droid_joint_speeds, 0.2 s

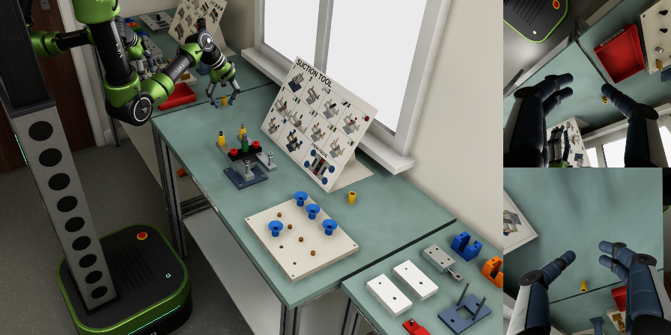R joints -25 0 105 -28 -78 -133, 484 -86 137, -2 1 -100, -92 39 2, 34, tips 0 -26 145, 12 25 147, -12 25 146. L joints -36 -34 137 -46 -83 -97, 318 165 188, 26 -6 -96, 68 72 14, 42, tips 0 30 145, 12 -29 146, -12 -29 146. Torso joints 763. Base. Camera -211 -1302 970, 43 64 -63, 83 -56 -1

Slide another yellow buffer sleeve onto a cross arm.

[-0.22, 0.47, -0.70, 0.14, 0.35, -0.20, 0.73, 0.000, 0.000, 0.000, 0.000, 0.000, 0.000, 0.000, 0.000, 0.000, 0.00, 0.00, 0.00, 0.00, 0.00, 0.00, 0.67, 0.000, 0.000, 0.000, 0.000, 0.000, 0.000, 0.000, 0.000, 0.000, 0.000, 0.000, 0.000, 0.00]
